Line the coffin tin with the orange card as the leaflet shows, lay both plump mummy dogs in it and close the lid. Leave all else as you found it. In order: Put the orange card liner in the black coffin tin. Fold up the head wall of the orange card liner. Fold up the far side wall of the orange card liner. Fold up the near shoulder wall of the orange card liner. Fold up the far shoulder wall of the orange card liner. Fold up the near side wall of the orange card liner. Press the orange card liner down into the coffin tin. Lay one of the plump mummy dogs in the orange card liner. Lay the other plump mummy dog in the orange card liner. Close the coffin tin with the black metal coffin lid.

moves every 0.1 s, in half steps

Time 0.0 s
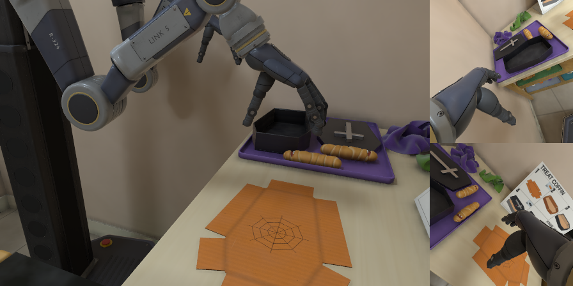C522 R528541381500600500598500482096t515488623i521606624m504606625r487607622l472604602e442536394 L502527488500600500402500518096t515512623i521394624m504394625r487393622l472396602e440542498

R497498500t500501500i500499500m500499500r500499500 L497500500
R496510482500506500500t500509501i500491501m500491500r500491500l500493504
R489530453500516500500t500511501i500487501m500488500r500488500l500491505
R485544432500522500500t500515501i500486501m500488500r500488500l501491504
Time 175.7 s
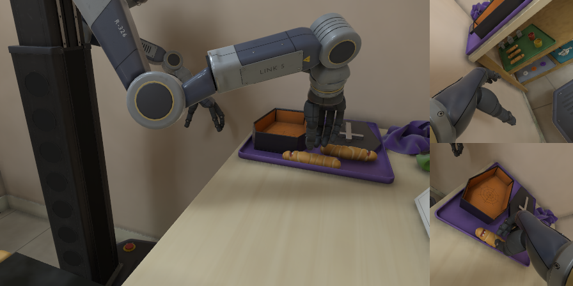C522 R552560406497600492537509592010t515535623i521558625m504562625r488562621l472560609e475531378 L490584501500600500404500527096t515512623i521394624m504394625r487393622l472396602e393507504

Rt500500502i500498501
Rt500500502i500497501m500496501r500496500l500494500
Rt500503500i500495500m500496500r500495500
Rt500506500i500494500m500495500r500495500
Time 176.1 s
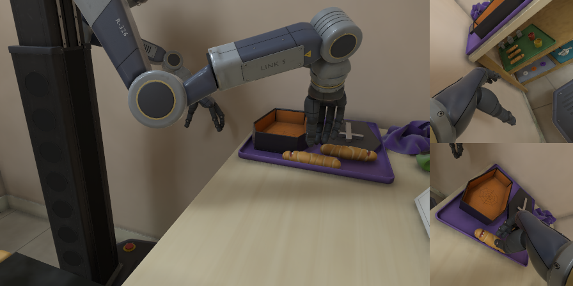C522 R552558406497600492537509592006t515535625i521555626m504558626r487558622l472553609e476530378 L490584501500600500404500527096t515512623i521394624m504394625r487393622l472396602e393508504

Rt500497500i500503500m500503500r500504500l500507500
Rt500487500i500518501m500513500r500512500l501514500
Rt500478500i500524500m500518500r500517500l500525500
Rt500481500i500516500r500519500l500521500
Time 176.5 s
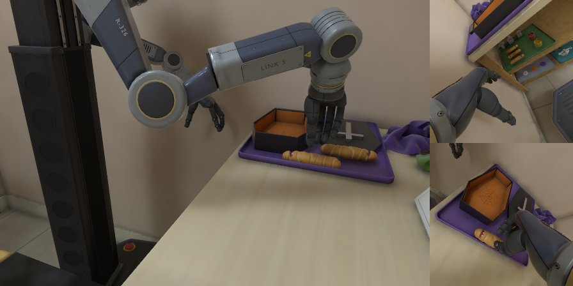C522 R552558406497600492537509592025t515527625i521567627m504567625r487566622l472566610e476530378 L490584501500600500404500527096t515512623i521394624m504394625r487393622l472396602e393508504

Ri500511499m500512500l500514499
hold
hold
Rl500501500
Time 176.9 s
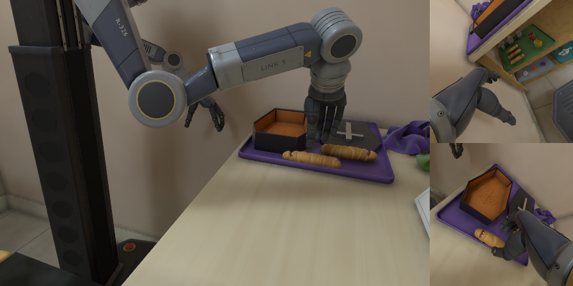C522 R552558406497600492537509592048t515515625i521578626m504579625r487579622l472580609e476530378 L490584501500600500404500527096t515512623i521394624m504394625r487393622l472396602e393508504

hold
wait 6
R499502499
R499506499497500500500
R499508499497502500500
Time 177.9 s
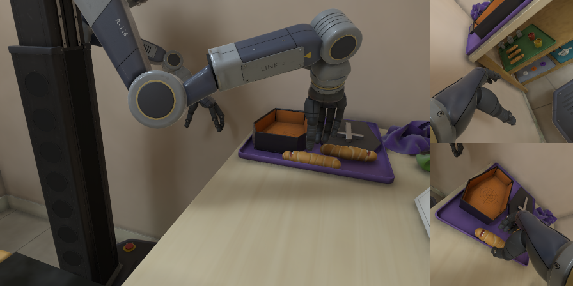C522 R552559406497600491537510592049t515515625i521578626m504579625r487579622l472581609e476530378 L490584501500600500404500527096t515512623i521394624m504394625r487393622l472396602e393508504

R499508499499502501500
R499508499
R499506499497500500500
R499506499
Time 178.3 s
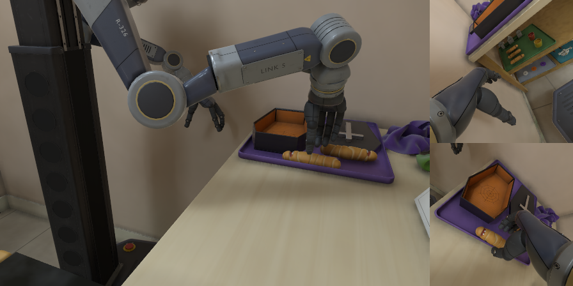C522 R552561405496599489538511592049t515515625i521578626m504579625r487579622l472581609e475531378 L490584501500600500404500527096t515512623i521394624m504394625r487393622l472396602e393508504

R499506499499502501500
R499508499
R499508499
R497510500
